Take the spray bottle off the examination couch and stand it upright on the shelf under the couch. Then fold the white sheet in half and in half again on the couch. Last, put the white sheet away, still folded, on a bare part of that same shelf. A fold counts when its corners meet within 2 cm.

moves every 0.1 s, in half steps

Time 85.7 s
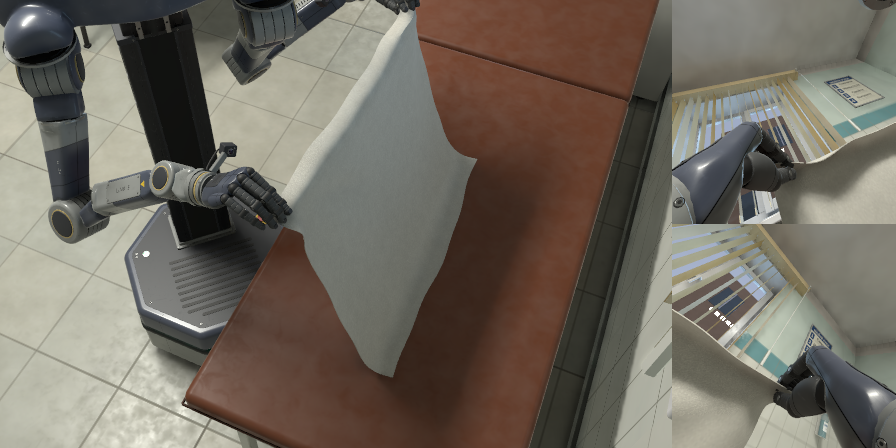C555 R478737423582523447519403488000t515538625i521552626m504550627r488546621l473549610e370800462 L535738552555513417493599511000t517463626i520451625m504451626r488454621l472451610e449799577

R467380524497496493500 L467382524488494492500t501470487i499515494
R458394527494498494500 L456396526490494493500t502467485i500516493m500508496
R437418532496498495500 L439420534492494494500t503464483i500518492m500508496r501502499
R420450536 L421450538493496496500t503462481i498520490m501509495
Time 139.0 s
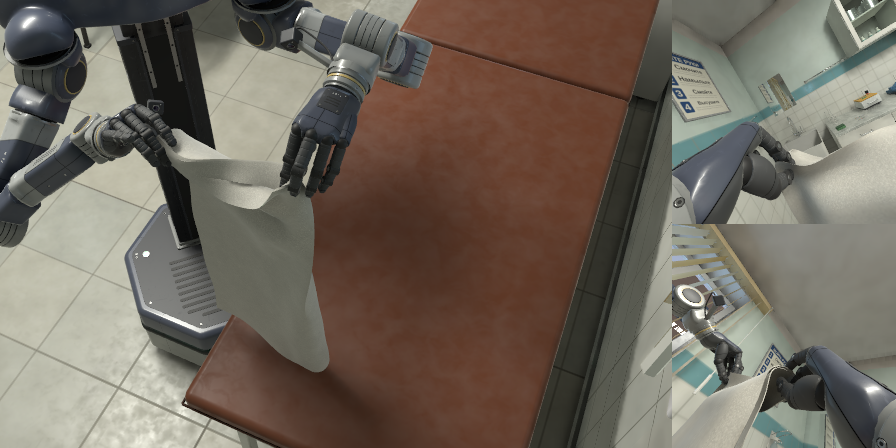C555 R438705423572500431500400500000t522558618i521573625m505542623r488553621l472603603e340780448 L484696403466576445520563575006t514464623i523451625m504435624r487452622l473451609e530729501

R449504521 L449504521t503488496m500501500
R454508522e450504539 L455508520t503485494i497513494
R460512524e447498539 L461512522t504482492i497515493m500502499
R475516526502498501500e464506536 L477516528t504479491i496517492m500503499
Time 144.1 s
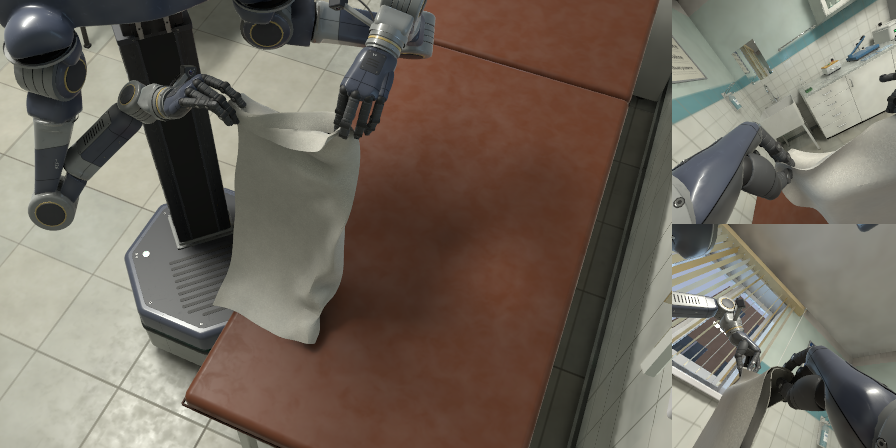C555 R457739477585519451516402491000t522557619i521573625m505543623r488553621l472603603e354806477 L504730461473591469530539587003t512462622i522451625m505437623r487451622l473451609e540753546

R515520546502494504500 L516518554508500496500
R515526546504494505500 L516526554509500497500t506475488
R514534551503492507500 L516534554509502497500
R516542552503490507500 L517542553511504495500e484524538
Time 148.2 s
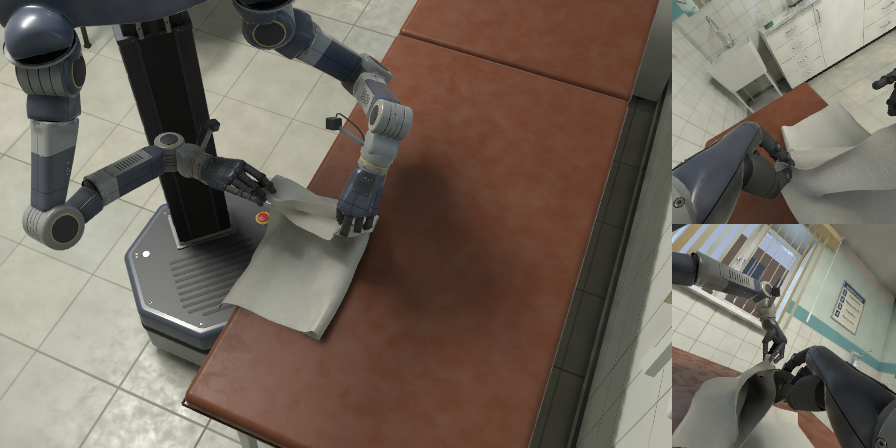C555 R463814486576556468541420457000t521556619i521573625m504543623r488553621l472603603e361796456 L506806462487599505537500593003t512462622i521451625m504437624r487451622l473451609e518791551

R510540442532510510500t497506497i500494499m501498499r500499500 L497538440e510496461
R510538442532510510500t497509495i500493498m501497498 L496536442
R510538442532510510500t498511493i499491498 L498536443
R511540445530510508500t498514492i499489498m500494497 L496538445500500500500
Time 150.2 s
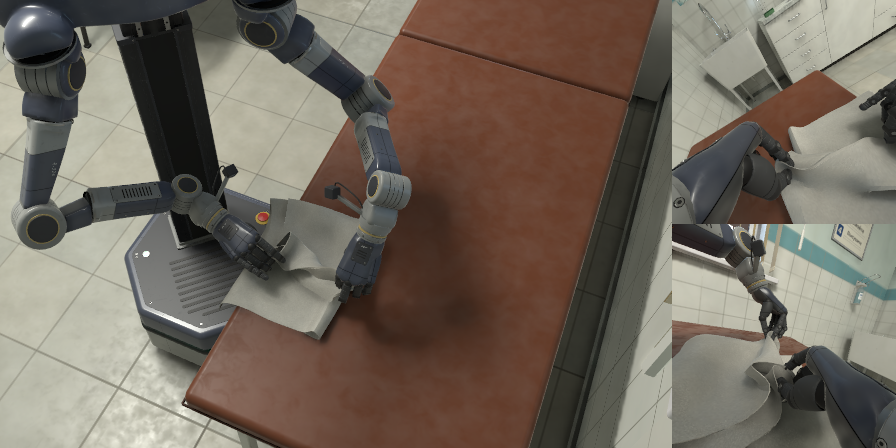C555 R468837463566574487542449425000t521558618i520573625m504542623r488553621l472603603e354795457 L505826439487599505537500593005t512462622i521450625m504435624r487452622l473451609e518791535

hold
R497506501
R497514501r500499499
R496516502
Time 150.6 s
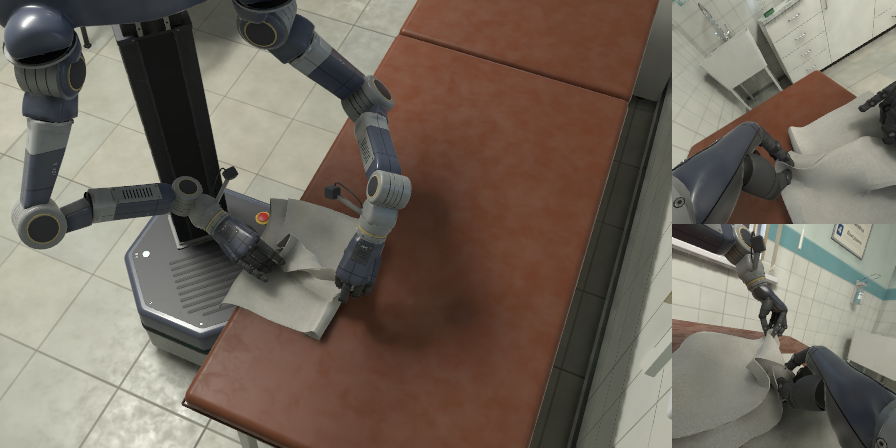C555 R467839463566574486542448425000t521558618i521573625m504543624r488553621l472603603e354795457 L505826439487599505537500593005t512462622i521450625m504435624r487452622l473451609e518791535

R497514505
R496510502
Rt496501499i500495499m501498499
Rt496504498i500493499m501497498
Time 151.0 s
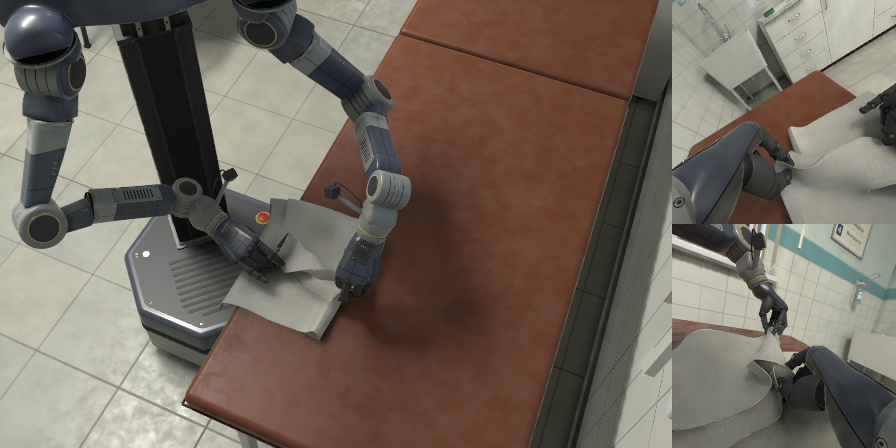C555 R467840463567573486542448425000t522558618i521574625m505544624r488553620l472603603e354795458 L505826439487599505537500593005t512462622i521450625m504435624r487452622l473451609e518791535

R499504502t497507496i500491498m501496497r500499500
Rt497510495i500489498m500495497
Rt497512492i499488497m500494496 L499498502
Rt497513492i499487497r500498499
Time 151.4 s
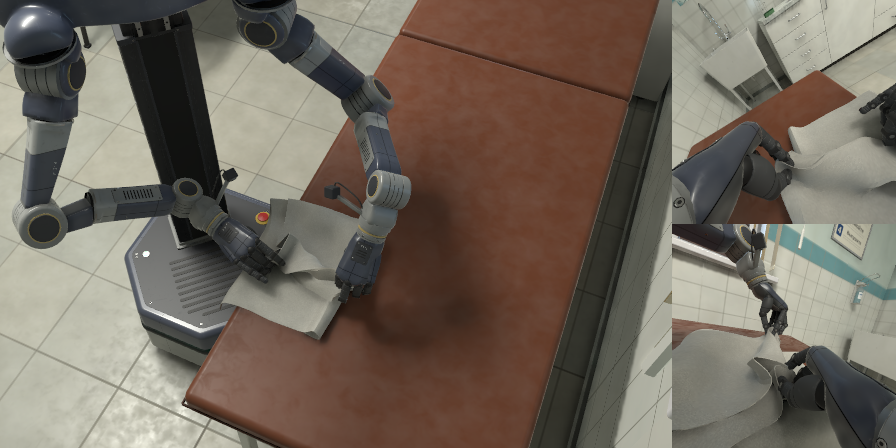C555 R467840463567573486542448425000t521560617i521573625m504543623r488552620l472603603e355795458 L505826439487599505537500593005t512462622i521450625m504435624r487452622l473451609e518791535

R502504501 L503498499
R511504498r500499500 L512498496
R519504496 L522496493
R525504495m501497499 L524498492
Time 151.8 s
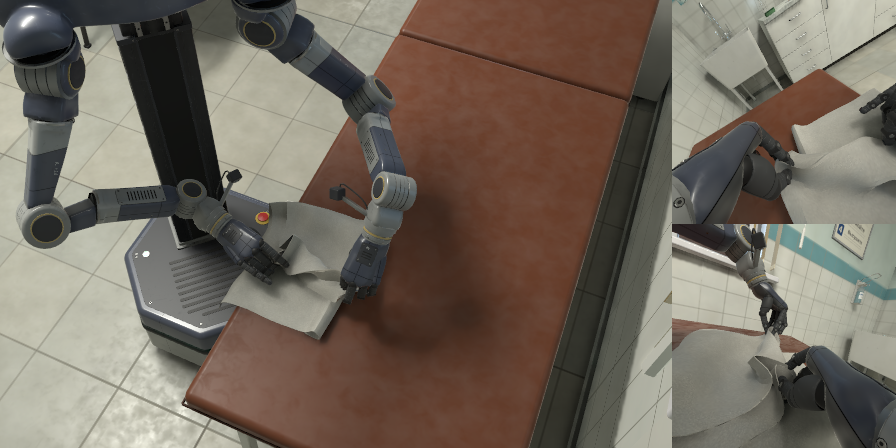C555 R470840462566573486542448425000t521560617i520573625m504541622r488549619l472603603e356796458 L508826438487599505537500593005t512463622i521450625m504435624r487452622l473451609e519790534

R526504493r500502501 L524498492
R526504493 L526498491
R522504496 L522498493
R513504499m500496497r500502501 L511498498
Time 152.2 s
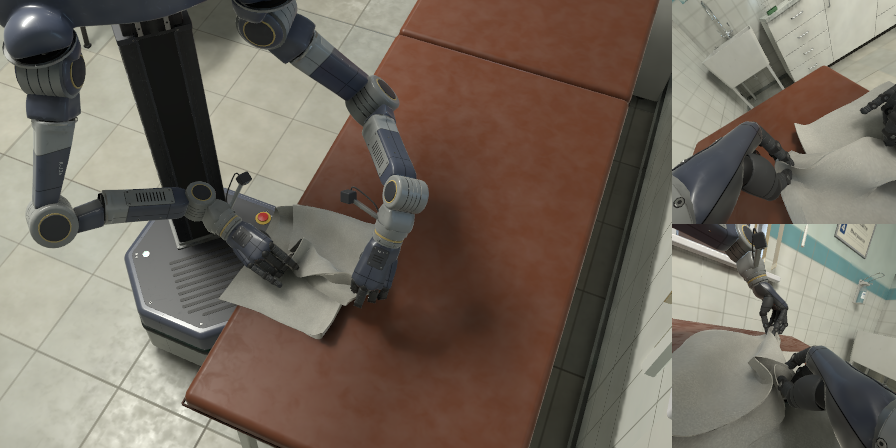C555 R475841461566574486542448425000t522560617i521573625m505542623r488549619l472603603e359798460 L513826436487599505537500593005t512463622i521450625m504435624r487452622l473451609e521788532

hold
hold
hold
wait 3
R509502504500504500500 L503500502
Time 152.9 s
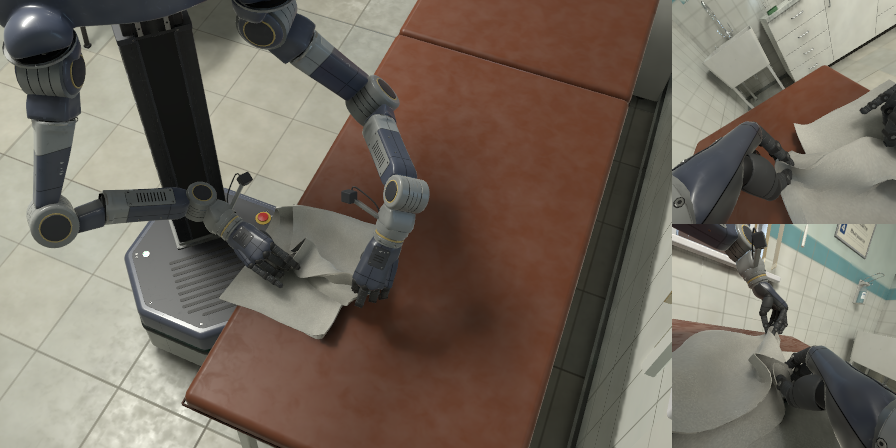C555 R475841461566574486542448425000t525560617i522573625m506543623r488549618l472603603e360798460 L514826436487599505537500593005t512462622i521450625m504435624r487452622l473451609e521788532

R516502506500510500500 L508500503
R517502507501510498500 L512498503
R517502507501510498500 L511498505e509492501
R517502507500510500500 L509498504
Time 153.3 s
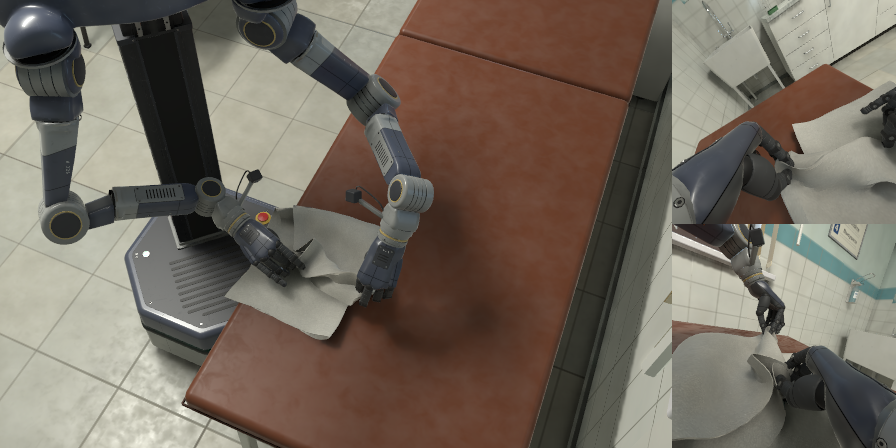C555 R479841461565573481536448422000t525560617i522573625m506543623r488550619l472603603e364802465 L516826437487599505537500593005t512462622i521450625m504435624r487452622l473451609e522787532

R517502507500510500500r500501501 L508498503
R517502507500510500500 L508498503
R514502507502510501500 L509498504
R508504506
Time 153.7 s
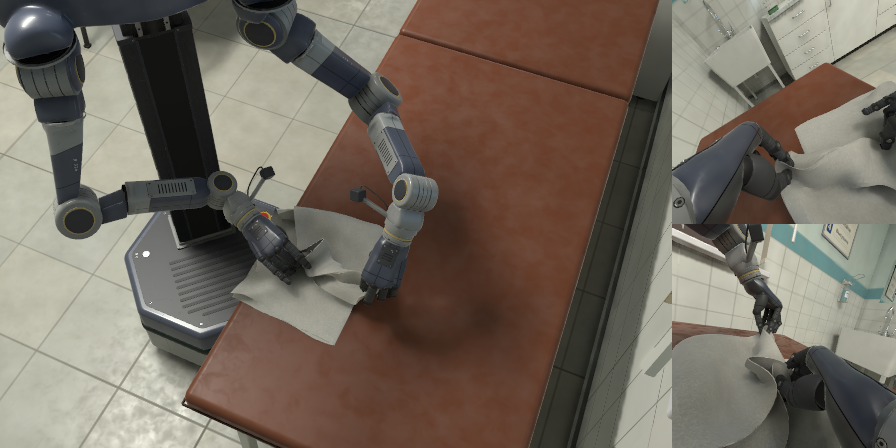C555 R482841462563574476530448420000t525560617i522573625m506543623r488551620l472603603e368805471 L518826437487599505537500593005t512462622i521450625m504435624r487452622l473451609e522787532

R502504504501502498500
R501502503
hold
hold
hold
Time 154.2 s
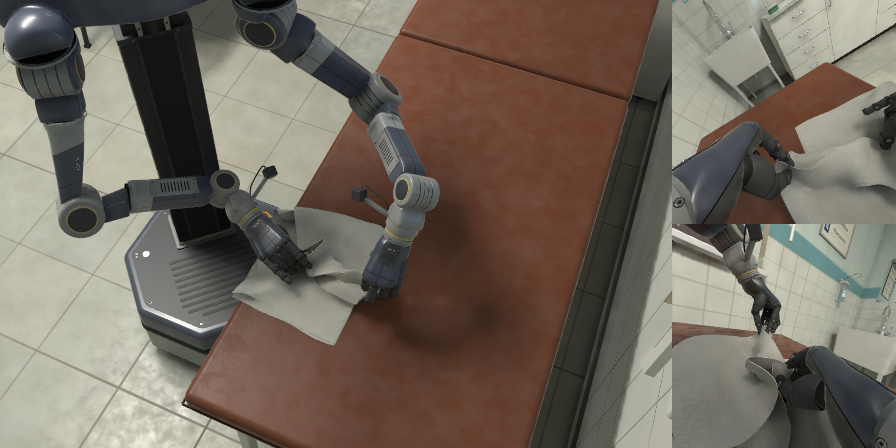C555 R483841462563573476529448420000t525560617i522573625m506543623r488551620l472603603e369805471 L518826437487599505537500593005t512462622i521450625m504435624r487452622l473451609e522787532

R501486510494496501500 L501484510
R501468520489492502500e505494489 L500468517
R502456526486492503500t494509494i499489498m499496498e506492487 L502458523
R503452528484490502500t493502499i499494499m499498499r500501501e505494489 L503456528
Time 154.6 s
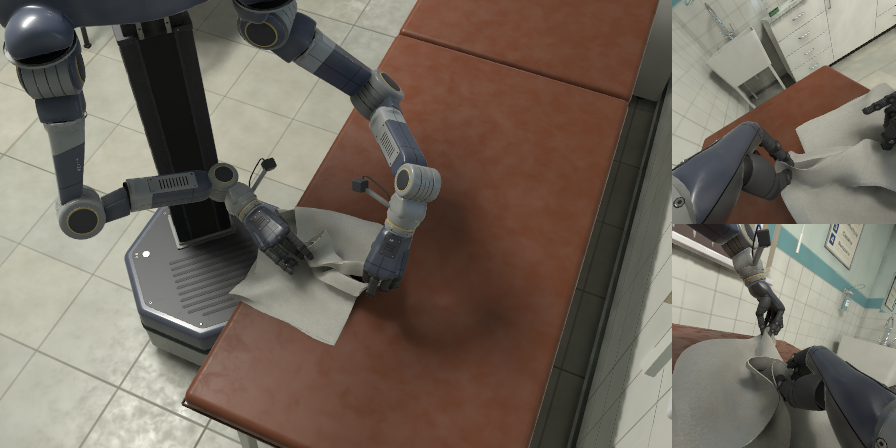C555 R483835465563573473533443425000t525560617i522573625m506543623r488551620l472603603e370804470 L519821441487599505537500593005t512462622i521450625m504435624r487452622l473451609e523786535

R502446540484486499500t492496502i499497500m499500500r499502501e505494489 L508452542t505489497i499512495m500501500
R503440553482482498500e506494487 L512446557
R505438564482480495500e511494488 L518444570
R506438567483478493500e513492487 L519446576t505486495i499514494m500502499
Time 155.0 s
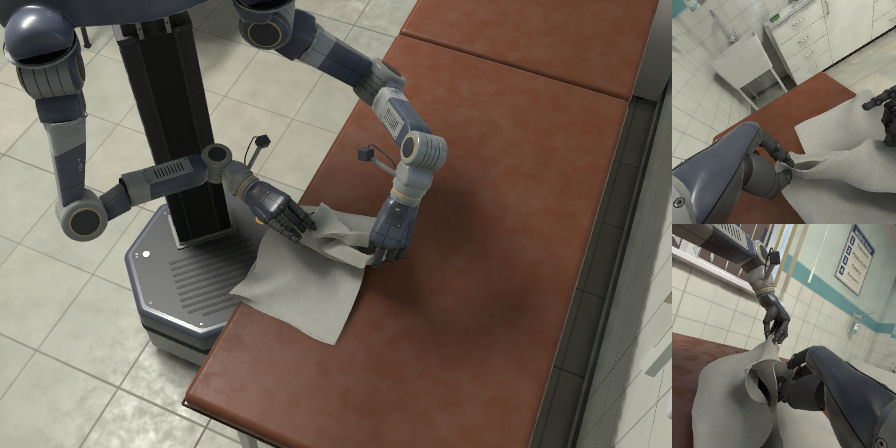C555 R485822476568568472541434438000t523559618i520573625m505542622r487553621l472603603e371803467 L522810452488599505537500593005t512462622i521450625m504435624r487452622l473451609e525785543

R506438569483476493500e515492488 L521446577t505483493i499516493m500503499
R505438568482476495500e519492489 L521446577t505480492i497517492m500503499
R505438568482476495500e521492490 L520446578t506477490i497519491m500504499
R505442568484476494500e523492491 L518448577t507474488i498521490m500504498
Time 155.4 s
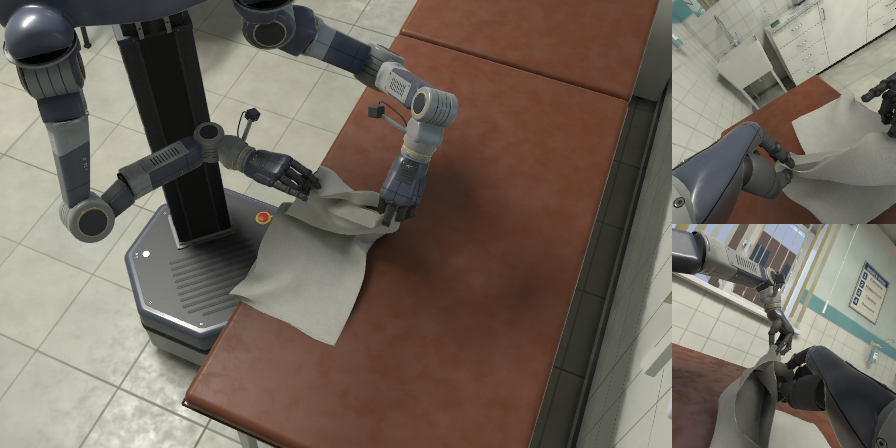C555 R487808492575562476548425456000t523558618i520573625m505541622r487553621l472603603e375802465 L527798469488599505537500593003t512462622i522451625m504437624r487451622l473451609e525783554

R502458562491478496500e520494492 L515458571
R498480549498480499500e511494491 L511472556
R492518519511488505500e492494490 L499500523
R485554490523496513500e475494488 L487528491
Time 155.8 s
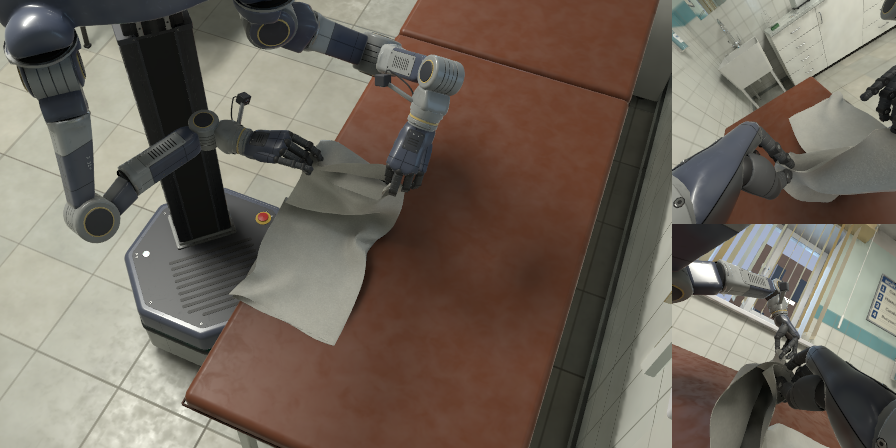C555 R487805502577562486554424463000t523558618i520573625m505542622r487553621l472603603e377800463 L529793480487599505537500593003t512462623i521451625m504438623r487451622l473451609e523782561

R482570476528500516500e470494487 L480540477
R482570476527500513500e471494485 L482540476t506477489i498519491m500502499
R483566479523500513500t494499500i500496499m500499500e476492486 L485536480t506474487i497520490m500503499
R483562482519500511500t495502499i500493499m500497499e480492487 L486530481
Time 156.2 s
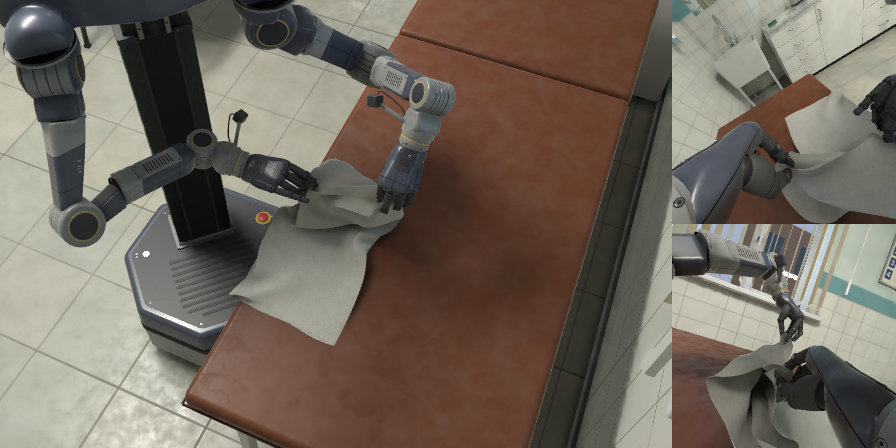C555 R484820497571571499561439450000t522558618i521575625m505544624r487553621l472603603e371799460 L526802475487599505537500593003t512462622i521450625m504438623r487450623l473451609e520786559

R484552484514500507500t495505497i500491498m500496498r500499500 L490524483t506475488
R485544487511498505500t496508496i500489498m500495497 L492518487
R488536489507498504500t497510494i499487497m500494496 L495510489
R490530491505498503500t497512493i499485497m501493496 L496508492
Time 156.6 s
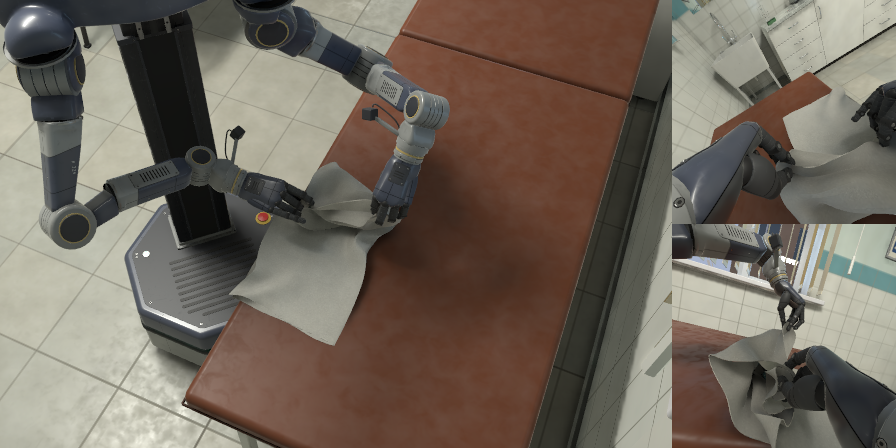C555 R481830493568573506563445445000t521560617i521576625m504542623r487552621l472603603e367798458 L523807472487599505537500593002t513461622i523450626m504439623r486450623l473451609e518789557

R490528493505498503500m501496497r500501500 L497506493
R490526493504498501500 L497506493
R490524493504498501500 L497506493
R490522493t499511492r501499499 L497504493
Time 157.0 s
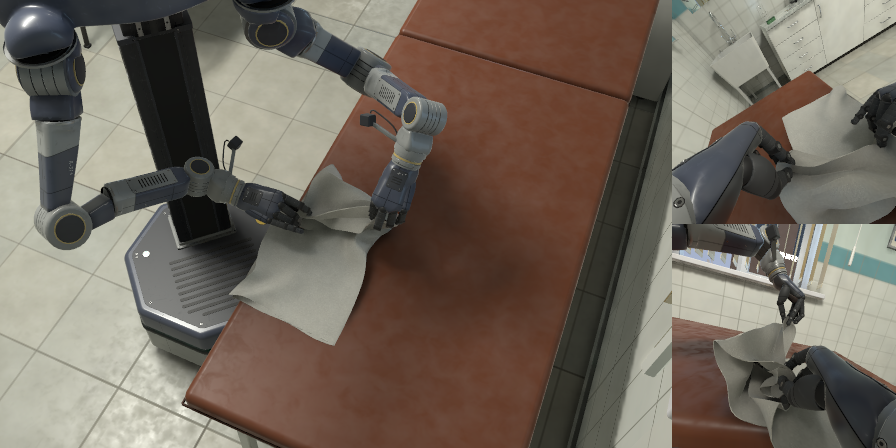C555 R480835491568573509564447444000t520561617i521576625m505539621r487553621l472603603e365797457 L522810471487599505537500593002t513461622i523449626m504439623r486450623l473451609e517790557

R494516498r501498499 L499500494
R496508502501498503500
Rt499510493 L502496501
hold
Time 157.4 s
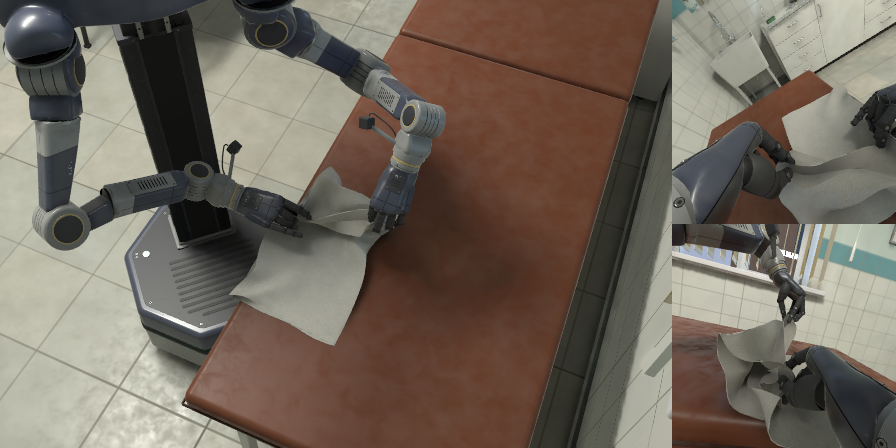C555 R479837490567573510564448444000t520561616i521577625m505539621r488551620l472603603e365797457 L522810470487599505537500593002t513461622i523449626m504439623r486450623l473451609e517790556

hold
hold
L500498500
R497506505 L497514501
R497512505 L494530501
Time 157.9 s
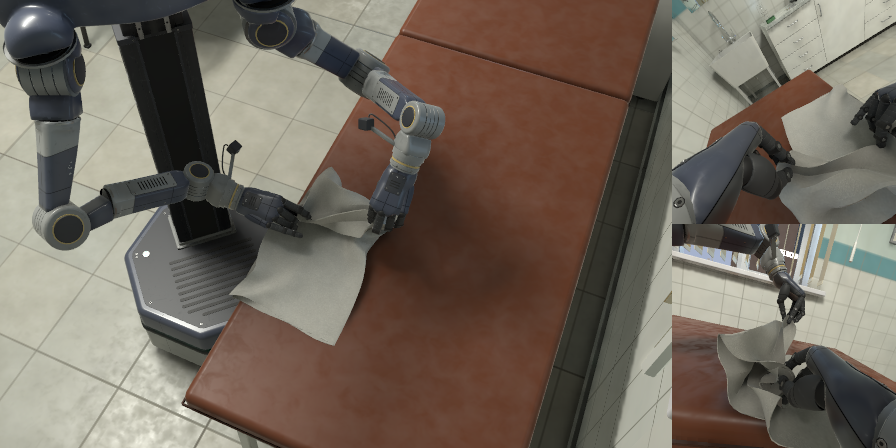C555 R479838490567573510565448444000t520561616i521577625m505539621r488551620l472603603e365797457 L522812470487599505537500593002t513461622i523449626m504439623r486450623l473451609e516791556

R498512503500500500500 L493532500
R498510503 L493528500
R499510504 L493526500t504482492i496518492m501500500e492506504
R499512504 L494524501t503490497i497513495m500498501
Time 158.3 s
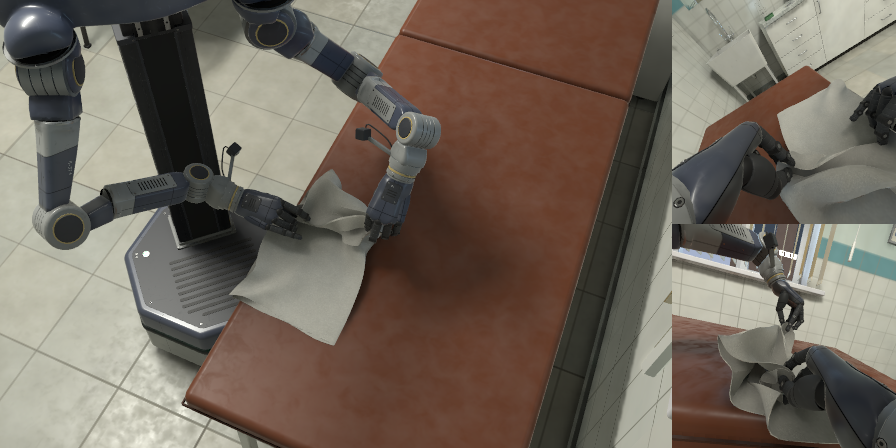C555 R479839490568573509564448444000t520561616i521577625m505539621r488551620l472603603e365797458 L521819470487599505537500593002t513461622i523450626m504438623r486450623l473451609e513794557

R499514504 L493524503t503493497i497512495
R501514506 L494522501m500498500
L497512501t504491497
hold
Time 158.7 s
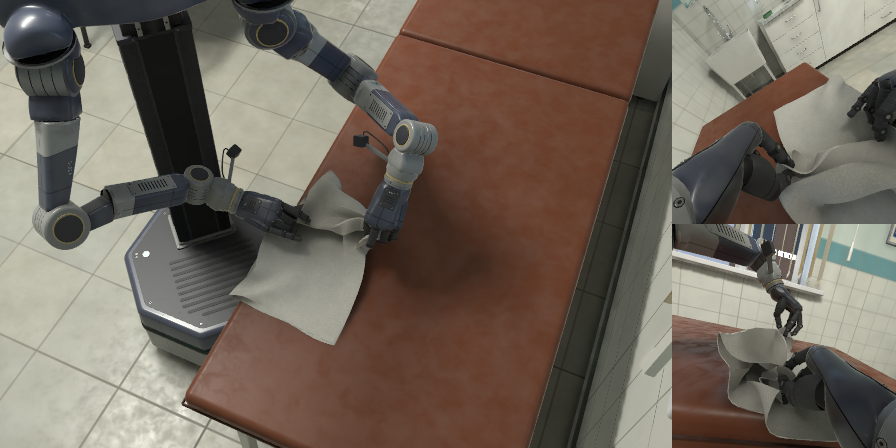C555 R479840490568573509563447443000t521562616i520578625m505539621r488551620l472603603e365797458 L520824470487599505537500593005t512463622i521452625m504435624r487451622l473451609e511795557

L499500502
hold
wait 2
R507508507501500503500 L506498499
R516508506501502503500 L512498496
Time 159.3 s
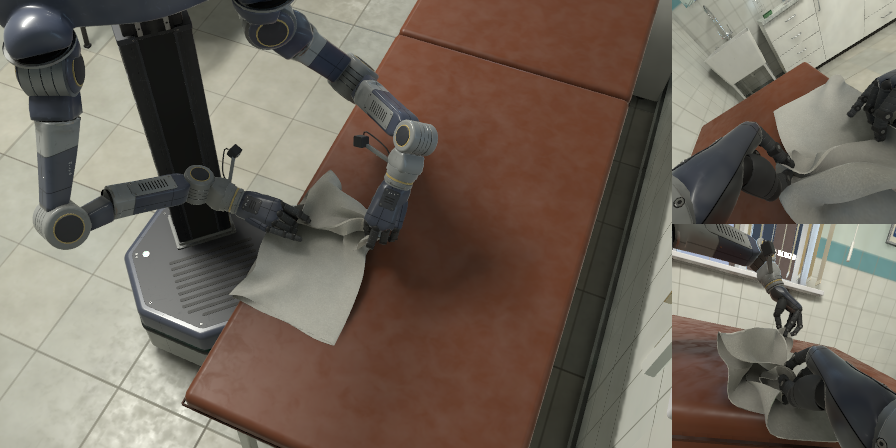C555 R479840490568573509563448443000t521562616i520577625m505538620r488551620l472603603e365798458 L520824469487599505537500593005t512463622i521452625m504435624r487451622l473451609e511795557

R519506503501502503500 L515498496
R519504503501502503500 L514498497
R519504503499502502500 L512498496
R521504502499504502500t499508495 L513500495
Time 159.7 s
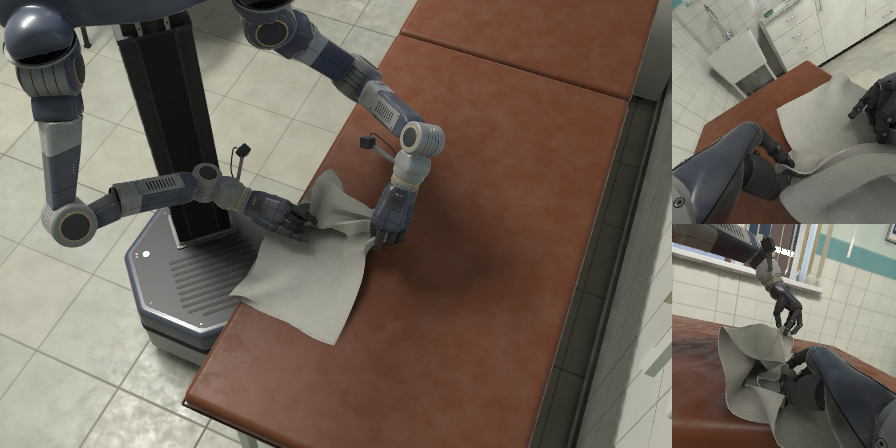C555 R483840489568573507562448441000t520563615i521576625m506536618r488551620l472603603e367800461 L523823468487599505537500593005t512463622i521452625m504435624r487452622l473451609e513794556

R520502499500504500500 L515500496
R517502500500504500500m499503503 L514498497
R510502499 L507498497
R504502501
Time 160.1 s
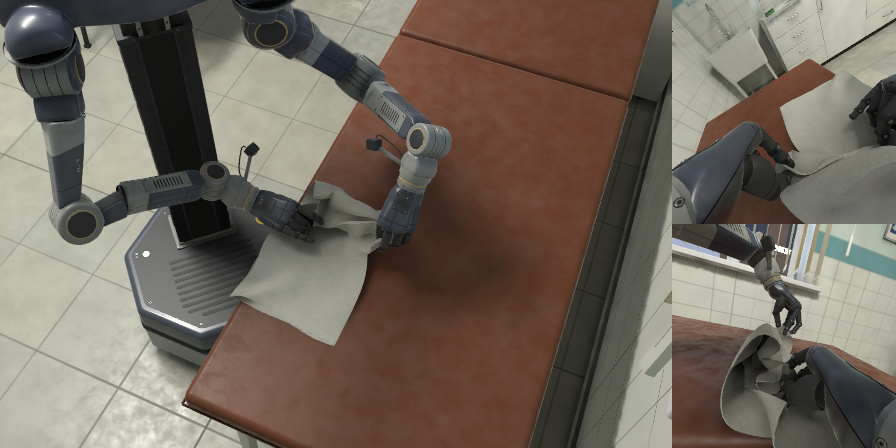C555 R487840489567574506561449439000t520563615i521575625m506535618r488551620l472603603e370801464 L526824467487599505537500593005t512463622i521452625m504435624r487452622l473451609e515793555

hold
hold
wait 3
L500500500
hold
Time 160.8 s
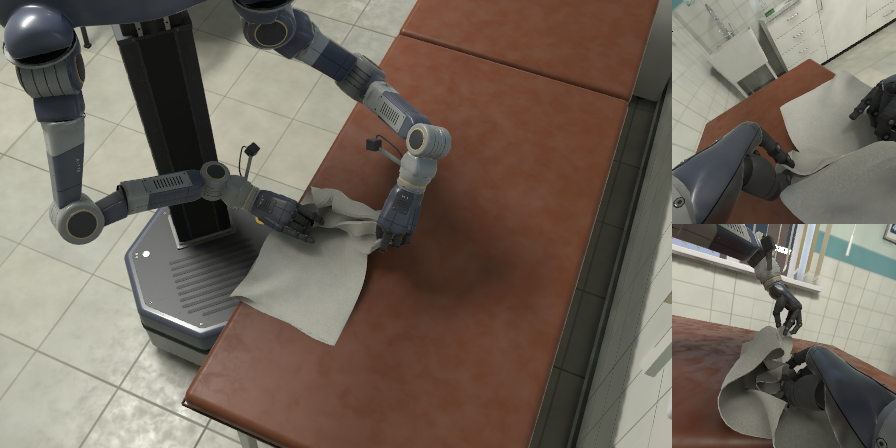C555 R487840489567574506561449439000t520563615i521575625m506535618r488551620l472603603e370801464 L526824467487599505537500593005t512463622i521452625m504435624r487452622l473451609e515793555

hold
hold
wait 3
R499478502496500499500e504494493 L498476506
R498450506492500497500e503492488 L498452513
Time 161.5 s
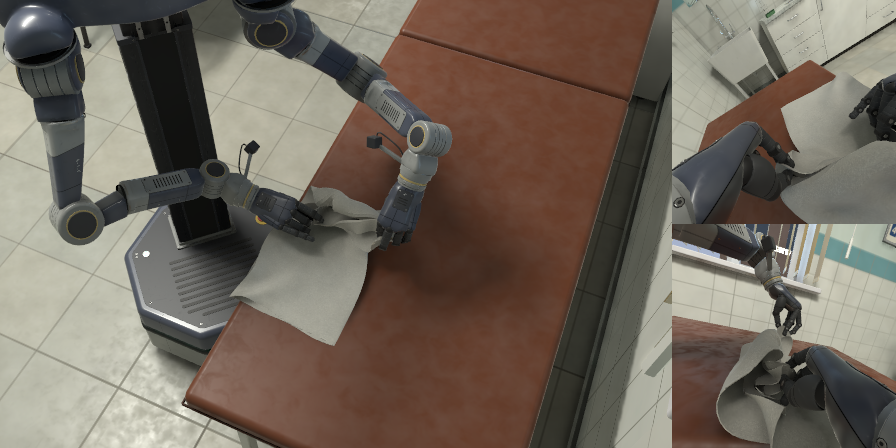C555 R487837489568574504560448440000t520563615i521575625m505536620r488551620l472603603e370801463 L526820468487599505537500593005t512463622i521452625m504435624r487452622l473451609e515792555

R494434516487500494500t499505497i500487498m500503502e504496493 L498442521
R490428522481502492500t498498501i500491499m499505503r500501501e504500501 L498442525
R488426528475502490500t497494503i500494499m499505503r499502501e508502506 L497444527
R487430530472502491500t496493504i499495499m499505503e512504508 L498448528
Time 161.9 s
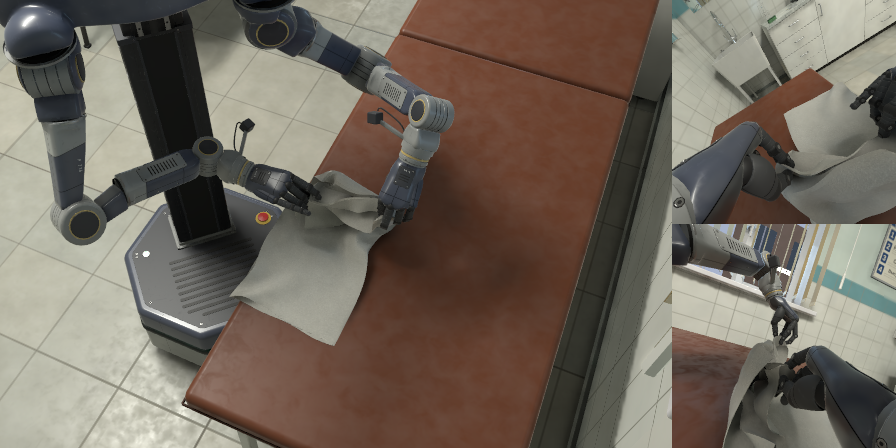C555 R485821494572569492557436448000t520561617i521575625m505538621r488552621l472603603e371801463 L526808473487599505537500593005t512463622i521452625m504435624r487452622l473451609e518789558

R487432530472502491500t497497502i499493499 L499448526
R488430528472502488500t497497501i500495499 L498448525
R488430528473500489500t497497501i500496499 L497446527
R487430527473500489500t497499500i500496499m500502501 L495440525e518474512
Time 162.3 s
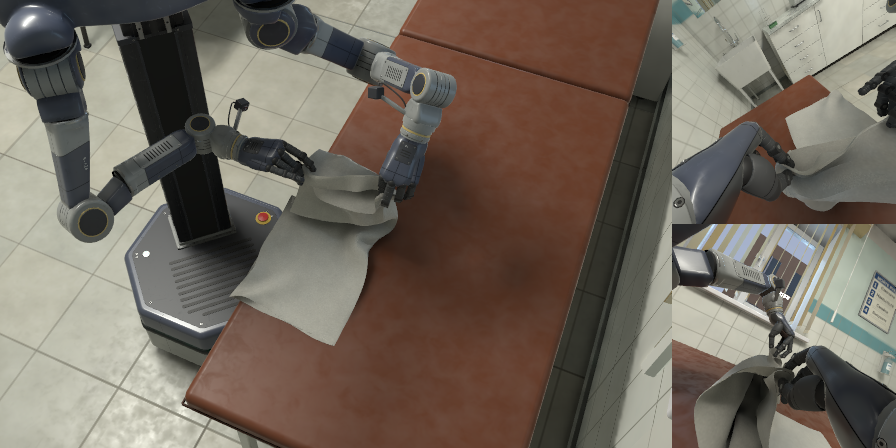C555 R483806499576561478551423463000t519558618i521573625m505540622r487553621l472603603e374802465 L526797479487599505537500593005t512463622i521452625m504435624r487452622l473451609e520785560

R486430524476502489500t497498501 L493436524t505488497m500501500e522468510
R487434523478502490500i500497500 L490436522t504490497e522470507
R489446519481500492500m500502501 L490446518t505488497
R491456513486500493500 L493456514t505485495i498513495m500502500
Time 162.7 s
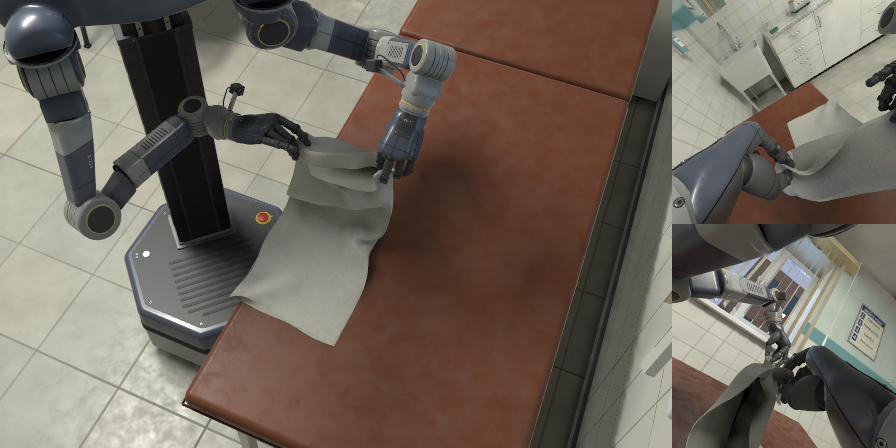C555 R481792503579552468546415475000t520558618i521574625m505540622r487553621l472603603e377803467 L525784483487599505537500593005t512463622i521451625m504435624r487452622l473451609e525779562

R492460512487502494500e513498502 L494460513t505487496i498512495m500501500
R492464512489502495500e513498502 L494464513t505491497i500511496
R494478508492500497500e507500500 L496478509m500501499
R495494504 L498492503
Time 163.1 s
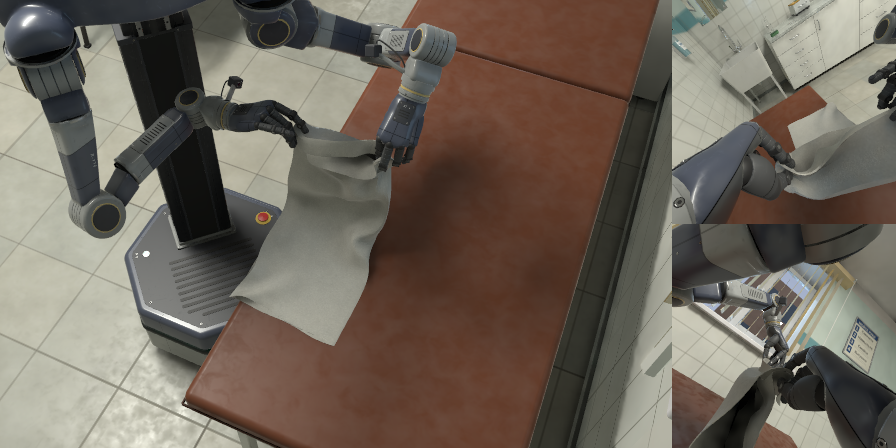C555 R480786505580547464543412481000t520558618i521574625m505540622r487553621l472603603e379803468 L525778485487599505537500593004t512463622i523452625m504436624r487452622l473451609e527776563

hold
hold
hold
hold
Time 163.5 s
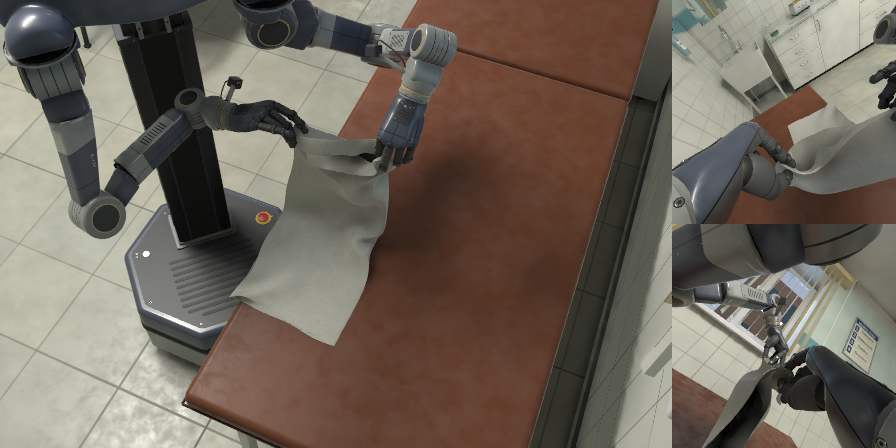C555 R480786505581547464543412481000t520558618i521574625m505540622r487553621l472603603e379803467 L525778485487599505537500593005t512463623i523452625m504435624r487453622l473451609e527775562

hold
hold
hold
hold
hold
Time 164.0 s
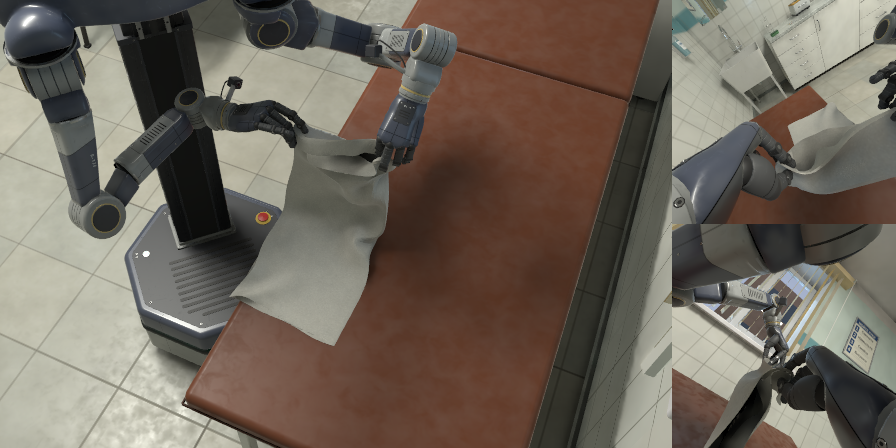C555 R480786505581547464543412481000t520558618i521574625m505540622r487553621l472603603e379803467 L525778485487599505537500593005t512463623i523452625m504435624r487453622l473451609e527775562

hold
R491506484492502502500 L487506479
R482514466482504505500 L479516457
R474518453477506509500 L470520441
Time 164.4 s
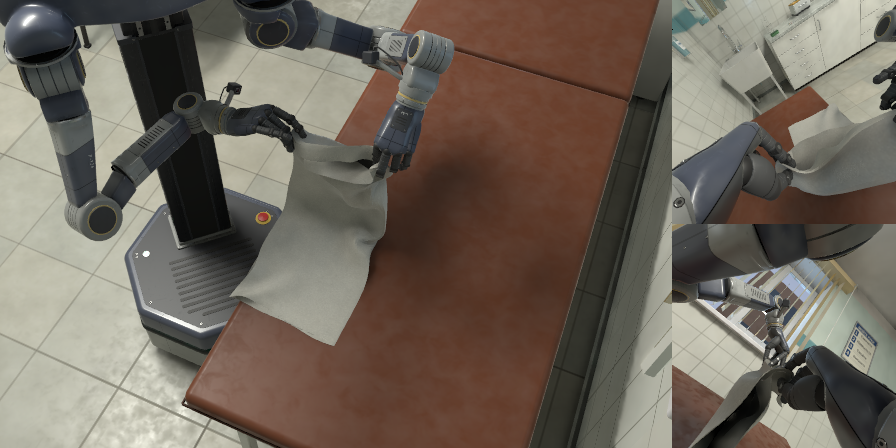C555 R478788501579546460545412486000t520558618i521574625m505540622r487553621l472603603e377801463 L523780481487599505537500593005t512463623i523452625m504435624r487453622l473451609e528776559

R471520449474506509500 L469522435
R473522450473506511500 L468524433e508502460
R474524449473508511500 L469528435e506502458
R474530449473506511500 L471532439t504487496i496511496e502508461
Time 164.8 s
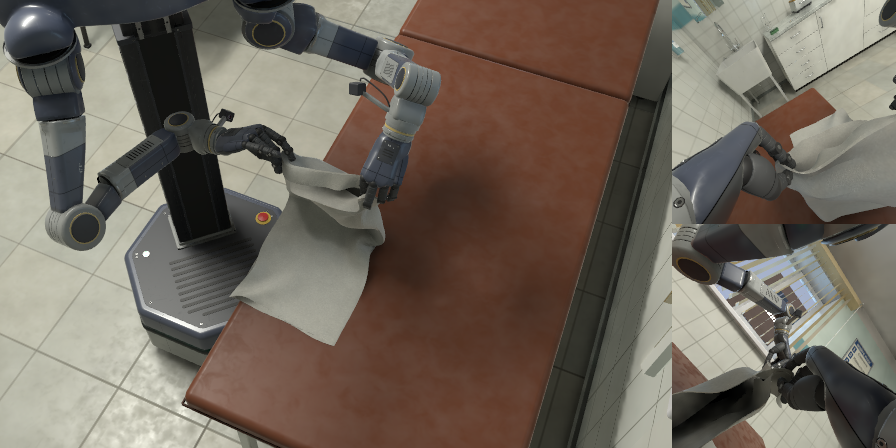C555 R473793489573543447551414501000t520558618i521574625m505540622r487553621l472603603e372793453 L516786466487599506537499593005t512463623i523452625m504435624r487453622l473451609e529777550

R473536450473506511500 L471538442t505484494i496512494m500502499
R475542452476506510500 L473546443t505481492i497515493m500503499
R475546454478506512500e487468472 L475552447t506483494i499516493
R477548455478504512500 L475554452t506482493
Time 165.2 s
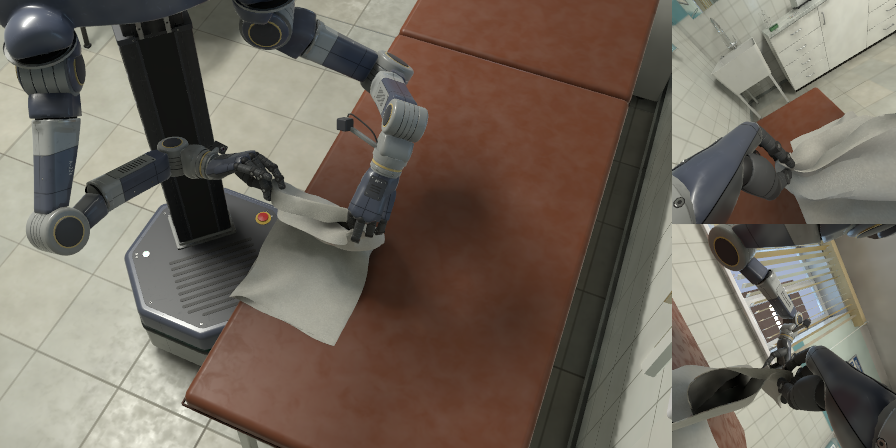C555 R467802478568538437559420515000t520557618i521574625m505540622r487553621l472603603e368786446 L510796453487599506537499593004t512462622i522451625m504435624r487453622l473451609e528780542

R477550455478504512500t497500500i500496499 L476554453t506479491i497518492m501504499
R477550455478506512500t496498501i500497499 L476554453t507476489i497519491m501505499
R477550455478506512500 L476554453t507474488i497520490m500505498
R479552459481506511500 L478556454e489512471
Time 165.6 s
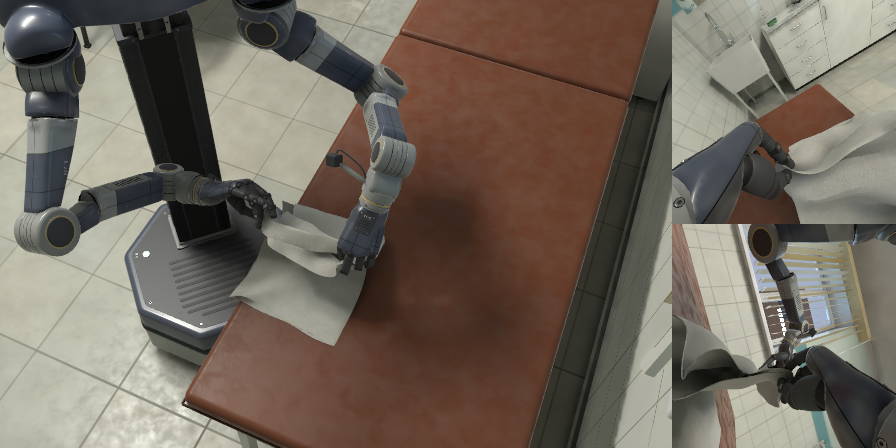C555 R462813467562532429566429526000t520558618i521574625m505540622r487553621l472603603e365782443 L505809442487599506537500593003t511462622i521451625m504437624r487453622l473451609e525784535

R480552462485508512500 L479558457t507477490i497518492m500503499e490510472
R482552466489508509500e500502500 L482560459t507475488i497520490m501504498
R484550470490506508500 L481558463
R487542477492506504500e491512510 L486546471m500504498
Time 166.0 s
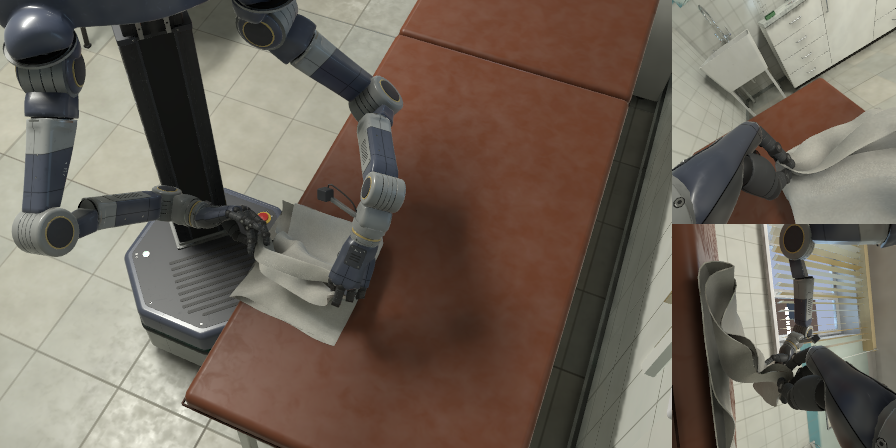C555 R458825459556529422572437529000t520558618i521574625m505540622r487553621l472603603e365783443 L501822433487599506537500593003t511461622i522452625m504436624r487452622l473451609e522787529

R490532483495506504500e482518517 L487534479t507478490i497518491
R491524489495504504500e481514514 L491526484t506481492i497516492m500503499
R491520489495502504500e486510510 L493522486t505489496i498512495m500501500
R493520488498502503500e489510509 L493522486t505492498i498511496m500499500
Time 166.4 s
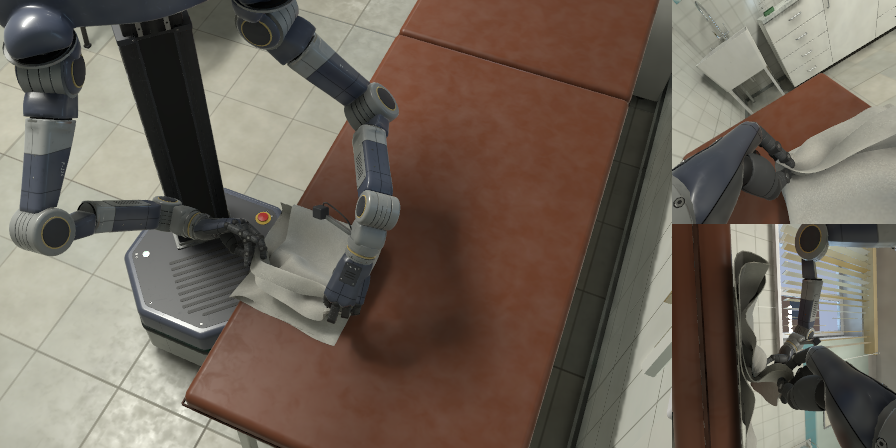C555 R456831455553527420575440529000t520558618i521574625m505540622r487553621l472603603e361786446 L499829428487599506537500593003t511461622i522451625m504436624r487453622l473451609e520788525

R495518489498502503500e492510509 L492520487
R494510494497502501500 L494512494
Lm500501500
hold
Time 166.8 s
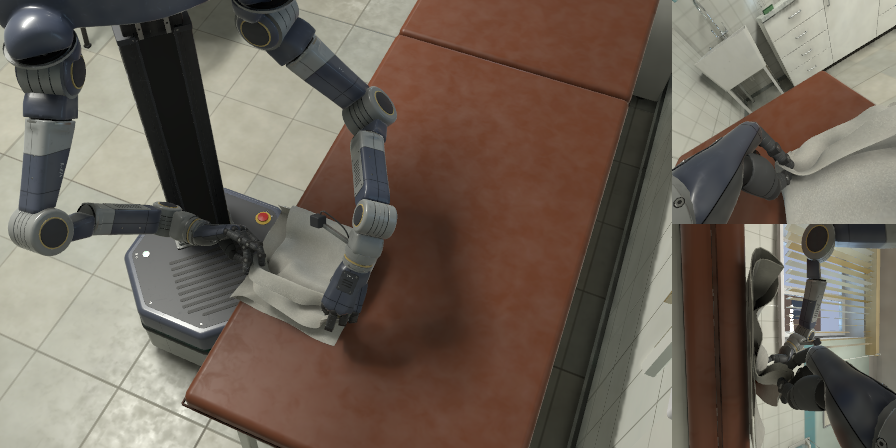C555 R455833453552526419576441529000t520558618i521574625m505540622r487553621l472603603e360787447 L498832426487599505537500593004t510463622i520451625m504435624r487453621l473451609e519789524

hold
hold
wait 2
R506482516508500496500 L505478518
R513462531514498490500 L513456535
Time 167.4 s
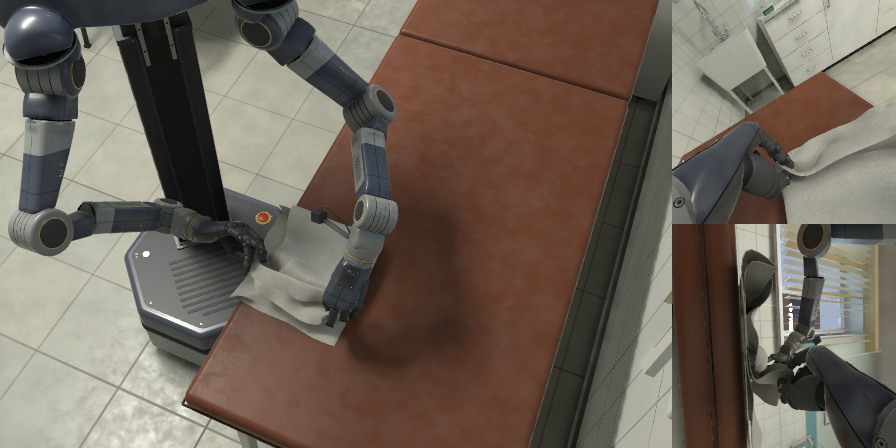C555 R456831456552528420574438527000t520558618i521574625m505540622r487553621l472603603e360788447 L499829429487599505537500593004t510463622i520451625m504435624r487453621l473451609e519789525

R517448543518498488500 L518440548t506489496i499511495
R520440549522498486500 L521430555t506486495i499513494m500502499
R520438552524498485500e506510509 L523426559t507483494i499515494m501503499e521482541
R520438552526496483500e512512511 L522426561t507479492i499516493m501503499e522480539
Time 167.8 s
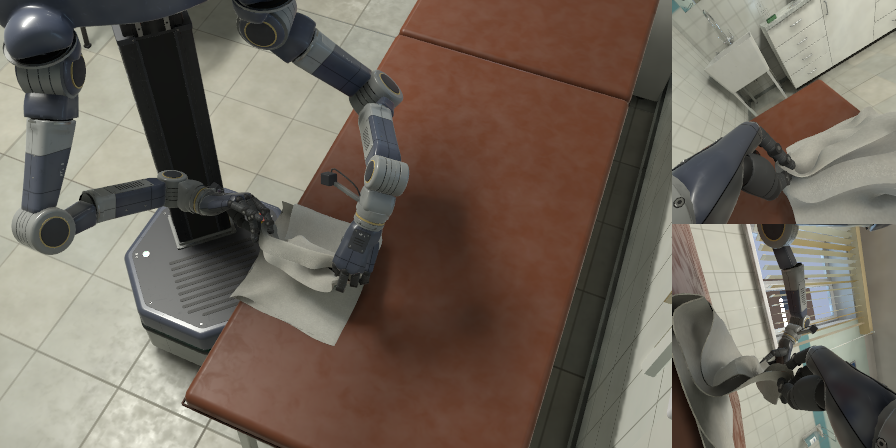C555 R461818466557536426567427516000t520558618i521574625m505540622r487553621l472603603e360790449 L505814441488599505537500593003t511463622i522453624m504436624r487453622l473451609e523787534

R522438553524496482500e512518518 L522428563t507476489i497516492m500504498e518480538
R522438553523498484500e512524525 L522430563t508473488i497518491m500505498e516480537
R522438556523496487500 L524430564t508474488
R524440557523496487500 L526432566
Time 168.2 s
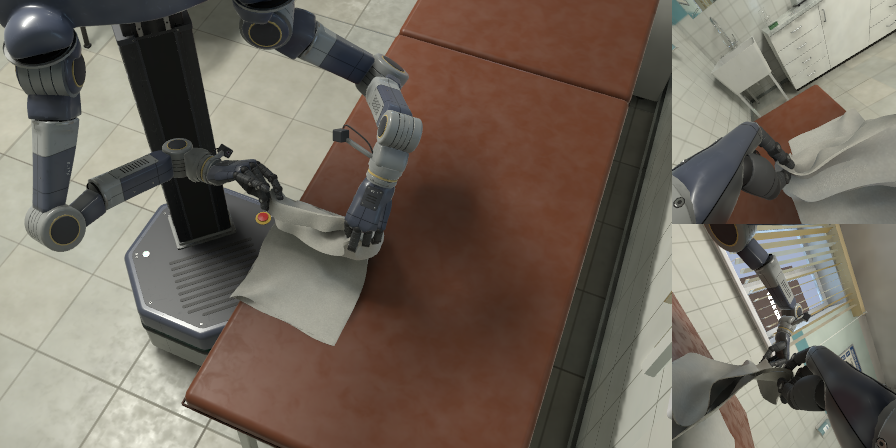C555 R467805479563542435558418503000t520557618i521574625m505540622r487553621l472603603e363795455 L510799455488599505537500593002t510461622i521452625m504436624r487452622l473451609e526783543

R524440557522496486500 L526432566
R522446553521496487500 L524438562
R512470532517498490500t497502499i500495499m500501501 L515466539
R501502510510500492500t497505497i500493499 L502500511
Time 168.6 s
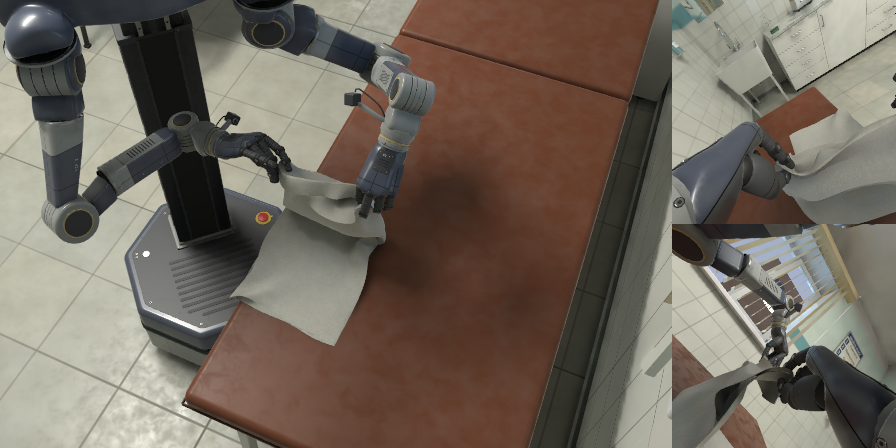C555 R471797488568546442551414492000t520558618i521573625m505540622r487553621l472603603e366802464 L515789465487599505537500593002t510461622i521452625m504436624r487452622l473451609e528780550

R492528487504502498500t497503498i500494499 L491528484t508478490i498517491m500504498
R486546471497504501500t496498501i500497500m500502501 L484546467t507485494i498513494m500501499e493514486
R481552463493504503500 L479554459t506492498i499510496m500499500e491516482
R480552462495502504500 L479554457t505491497m500501500e490518476
